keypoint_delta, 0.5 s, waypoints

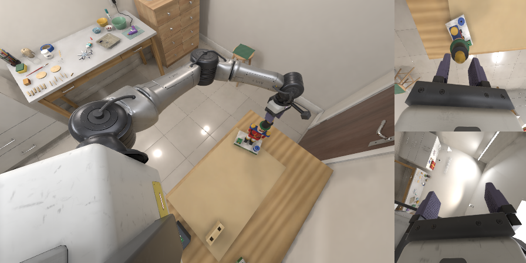R -207 -176 -398, -97 20 15, -25 -84 -48, 94. L 358 545 308, 10 98 -18, -88 1 -48, 39. Base. Head 69 67. Camera 904, 0 92 39, 100 0 0

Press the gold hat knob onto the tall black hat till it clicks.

R500500500 L483461531499500499499501498 B500500500
